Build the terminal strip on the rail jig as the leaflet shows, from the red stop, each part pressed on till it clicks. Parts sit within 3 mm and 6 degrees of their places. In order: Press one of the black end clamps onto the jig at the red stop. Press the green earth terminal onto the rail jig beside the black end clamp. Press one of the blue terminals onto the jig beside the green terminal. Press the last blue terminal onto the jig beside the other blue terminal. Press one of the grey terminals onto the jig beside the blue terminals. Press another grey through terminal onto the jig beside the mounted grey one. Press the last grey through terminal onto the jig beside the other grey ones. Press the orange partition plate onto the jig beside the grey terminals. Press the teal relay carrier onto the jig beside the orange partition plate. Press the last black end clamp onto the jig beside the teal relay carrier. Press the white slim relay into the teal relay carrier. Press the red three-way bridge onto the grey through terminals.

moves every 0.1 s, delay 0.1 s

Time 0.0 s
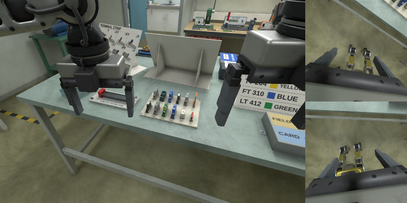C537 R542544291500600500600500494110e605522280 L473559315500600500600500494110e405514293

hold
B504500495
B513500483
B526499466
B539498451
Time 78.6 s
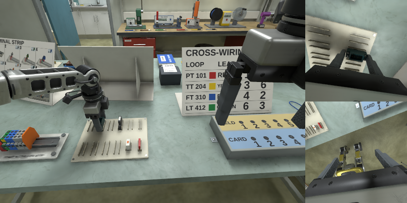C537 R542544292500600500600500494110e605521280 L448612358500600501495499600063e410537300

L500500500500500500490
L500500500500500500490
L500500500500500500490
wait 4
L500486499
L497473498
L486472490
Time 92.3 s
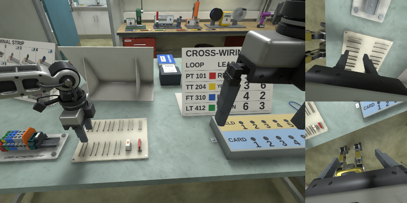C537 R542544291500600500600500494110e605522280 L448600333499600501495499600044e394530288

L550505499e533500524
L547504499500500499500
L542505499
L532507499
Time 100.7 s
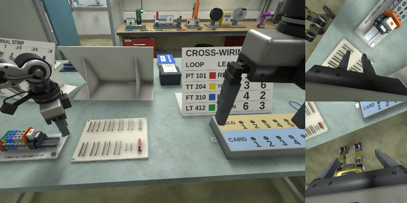C537 R542544292500600500600500494110e605522280 L431594334500600501443499582035e384529277

L536506499500482500507
L537505499500482500500
L537505500500481499500
L536505500500481499497
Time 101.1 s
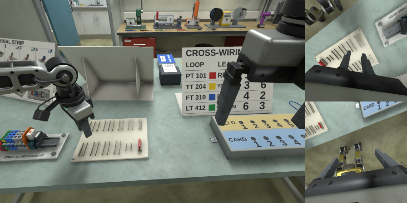C537 R542544292500600500600500494110e605522280 L447597333500600501423499563032e392529286

L536506499500482500507e524498520
L537505499500482500505
L537505500500481500500
L536506500500481500500
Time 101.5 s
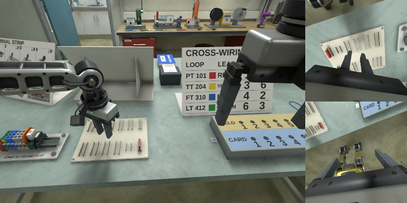C537 R542544292500600500600500494110e605522280 L463599333500600500408500540027e402529294

L536505500500482500500
L536505499500482499497
L535505499500481499500
L529505500500483500500
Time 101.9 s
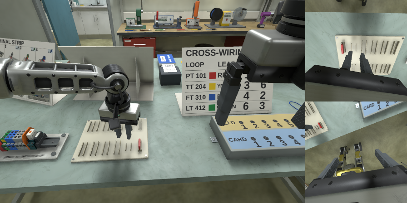C537 R542544291500600500600500494110e605522280 L478601333500600500401500513024e414530301

L521505500500486500500
L515506500500491500500
L511509500
L508510499
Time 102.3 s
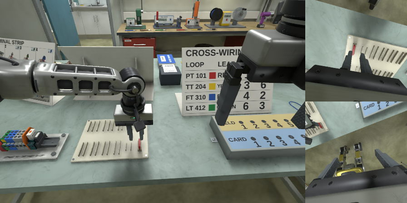C537 R542544292500600500600500494110e605522280 L487604333500600500400500495024e422532305

hold
L501501500
hold
hold
L500506500
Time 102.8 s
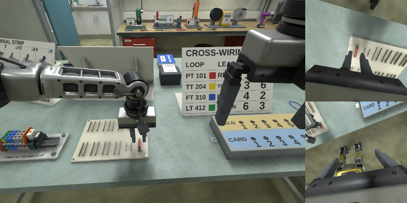C537 R542544292500600500600500494110e605522280 L489606333500600500400500495024e424533305

L500512500
L500513500
L500509500
L500505500
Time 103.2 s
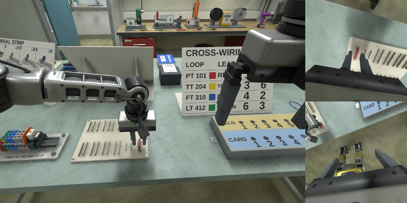C537 R542544291500600500600500494110e605522280 L489610333500600500400500495024e425535305

hold
hold
L500500500501500500488
hold
hold
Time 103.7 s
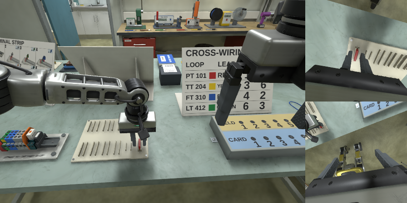C537 R542544292500600500600500494110e605522280 L489611333500600500400500495018e425536306

hold
L499500500500500500488
hold
L500500500
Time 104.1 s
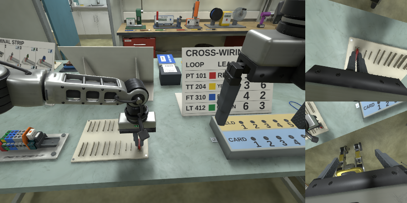C537 R542544291500600500600500494110e605522280 L489611333500600501400500495006e425536305

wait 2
L500485500
L498471500
L492468500500503500500
L483474500499507500500
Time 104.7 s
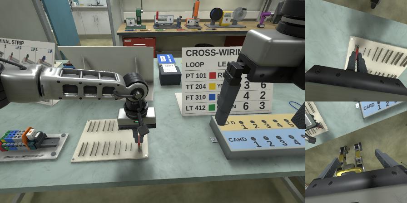C537 R542544291500600500600500494110e605522280 L488605333500600501400500495006e423533305

L473483500499512500500e477488491
L465491500500517500500
L460495500500519500500
L458496500500519500500
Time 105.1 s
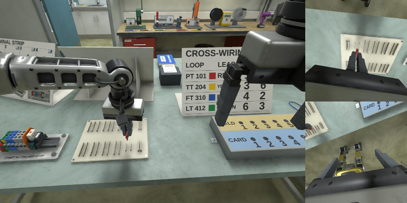C537 R542544292500600500600500494110e605522280 L477597333500600501401500512006e414529301

L458495501500519500500
L458494501500519500500
L459494500500519501500
L459495500500519501500
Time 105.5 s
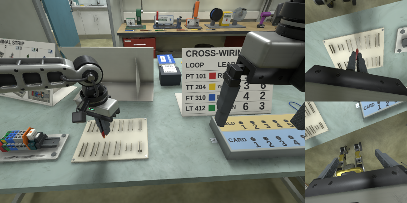C537 R542544291500600500600500494110e606522280 L459595333501600501408500540006e400529293

L458495500500519500500
L458495500500519500500
L458495501500519500500
L458495501500519500500e484498480
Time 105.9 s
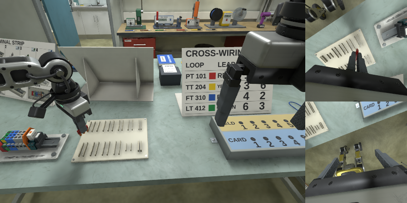C537 R542544292500600500600500494110e606522280 L441593333501600501423500564006e389529283

L458495500500519500500
L458495500500520501500
L458496500500520501500
L458495501500519500500
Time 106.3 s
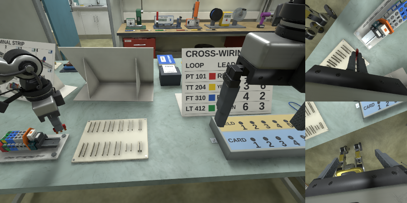C537 R542545292500600500600500494110e606522280 L423591333501600500445500584006e382529274

L458494500500519500500
L458495500500519500500
L459495500500520500500
L460496500500519500500
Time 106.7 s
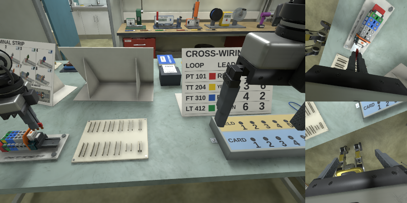C537 R542545291500600500600500494110e606522280 L407589334501600500468500595006e378530266

L468501501500515501500
L477508501500511501500
L489514500
L497516500
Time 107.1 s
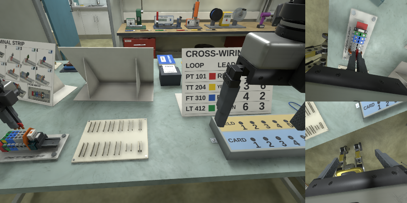C537 R542545292500600500600500494110e606522280 L391589334501600500494500600006e376531263

L501510500
L501504500
L500500500
hold
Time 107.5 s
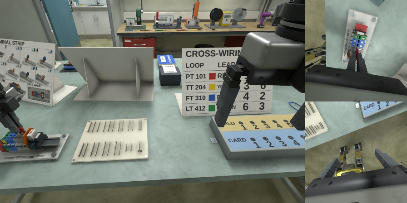C537 R542545291500600500600500494110e606522280 L390594334501600500495500600006e376533263

hold
L501501500500501500500
L501503500
L501505500
L500506500
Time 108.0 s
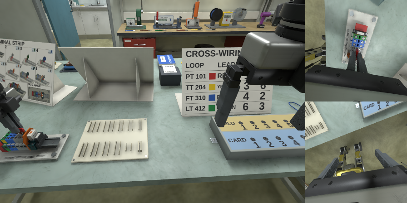C537 R542545292500600500600500494110e606522280 L390594334501600500495500600006e376533263

L500507500
L500507500
L500509500
L500508500
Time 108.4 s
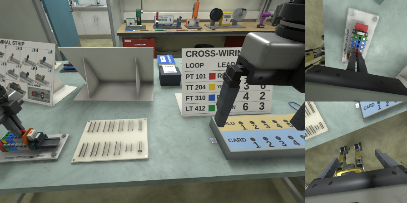C537 R542545292500600500600500494110e606522280 L390597334501600500495500600006e376533264

hold
hold
L500502500
L500500500
hold
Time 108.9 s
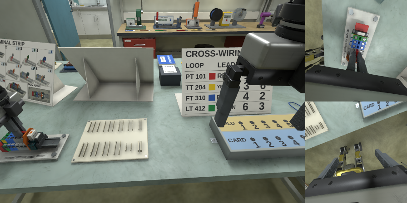C537 R542545292500600500600500494110e605522281 L390598334501600500495500600006e376534264

hold
L500500500500500500514
hold
hold
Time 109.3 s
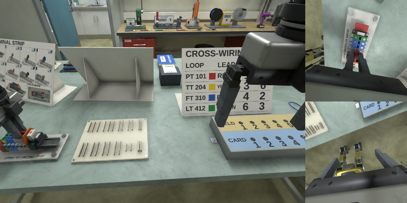C537 R542545291500600500600500494110e606522280 L390598334501600500495500600020e376534264

hold
L500498500
L500486500
L500471500500500500523
L500459500e500489498
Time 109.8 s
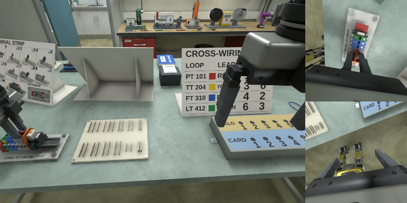C537 R542545291500600500600500494110e606522280 L390596334501600500495500600020e376533263

L500454500500500500537e501487500
L500454500e502488503
L500458500499500500511
L500468500
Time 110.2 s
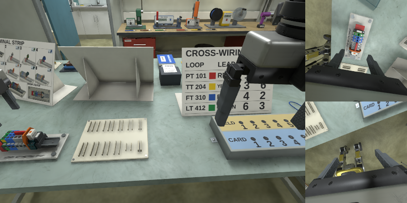C537 R542544291500600500600500494110e605522280 L390579334501600500495500600069e376528263

L500479500
L500490500
L500497500
hold
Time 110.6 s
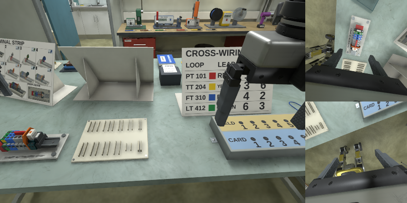C537 R542544292500600500600500494110e605522280 L390566334501600500495500600080e377526264

hold
hold
hold
hold
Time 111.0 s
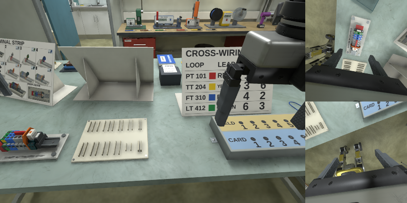C537 R542544291500600500600500494110e605522280 L390566334501600500495500600080e377525264

hold
hold
hold
hold
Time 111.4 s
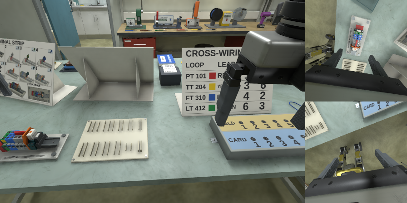C537 R542544291500600500600500494110e605522280 L390566334501600500495500600080e377525264

done
